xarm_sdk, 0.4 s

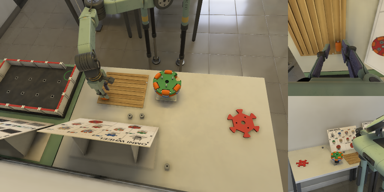R 757 -229 69, 0 1 -100, 100 -7 0, 35. Base. Camera 1153 135 838, -45 -18 -88, -17 98 -12
arm.set_servo_cartesian([757.5, -229.1, 69.3, -179.8, -0.3, 86.0])
arm.set_gripper_position(251)
base.move(0.0, 0.0, 0.0)

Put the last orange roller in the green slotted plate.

arm.set_servo_cartesian([762.3, -248.1, 47.8, -179.9, 0.2, 90.4])
